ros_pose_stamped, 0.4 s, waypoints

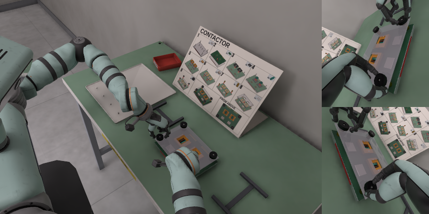R 512 -155 918, 0 0 -100, 86 51 0, 6, tips 13 26 104, 13 53 105, 5 38 52. L 505 15 918, 0 -1 -100, -87 50 -1, 18, tips 12 -18 104, 12 -61 105, 5 -37 62. Base. Camera 211 -488 1647, 36 61 -70, 86 -51 0
right_pose: {position: {x: 0.5123, y: -0.1548, z: 0.9180}, orientation: {x: -0.497, y: -0.868, z: 0.000, w: 0.002}}
right_gripper: {position: 0.0065}
right_thumb: {thumb_x: 0.0129, thumb_y: 0.0261, thumb_z: 0.1043}
right_index: {index_x: 0.0129, index_y: 0.0527, index_z: 0.1046}
right_middle: {middle_x: 0.0053, middle_y: 0.0376, middle_z: 0.0523}
left_pose: {position: {x: 0.5049, y: 0.0151, z: 0.9181}, orientation: {x: -0.501, y: 0.865, z: -0.004, w: 0.001}}
left_gripper: {position: 0.0184}
left_thumb: {thumb_x: 0.0123, thumb_y: -0.0176, thumb_z: 0.1044}
left_index: {index_x: 0.0124, index_y: -0.0607, index_z: 0.1053}
left_middle: {middle_x: 0.0054, middle_y: -0.0365, middle_z: 0.0621}
base: {forward: 0.0000, left: 0.0000, turn_left: 0.000}

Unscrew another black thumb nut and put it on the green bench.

right_pose: {position: {x: 0.5123, y: -0.1553, z: 0.9171}, orientation: {x: -0.497, y: -0.868, z: -0.001, w: 0.002}}
right_gripper: {position: 0.0207}
right_thumb: {thumb_x: 0.0129, thumb_y: 0.0159, thumb_z: 0.1044}
right_index: {index_x: 0.0127, index_y: 0.0630, index_z: 0.1049}
right_middle: {middle_x: 0.0053, middle_y: 0.0366, middle_z: 0.0568}
left_pose: {position: {x: 0.5049, y: 0.0150, z: 0.9182}, orientation: {x: -0.501, y: 0.865, z: -0.003, w: 0.001}}
left_gripper: {position: 0.0190}
left_thumb: {thumb_x: 0.0125, thumb_y: -0.0169, thumb_z: 0.1044}
left_index: {index_x: 0.0124, index_y: -0.0602, index_z: 0.1052}
left_middle: {middle_x: 0.0054, middle_y: -0.0367, middle_z: 0.0625}
base: {forward: 0.0002, left: -0.0009, turn_left: 0.000}
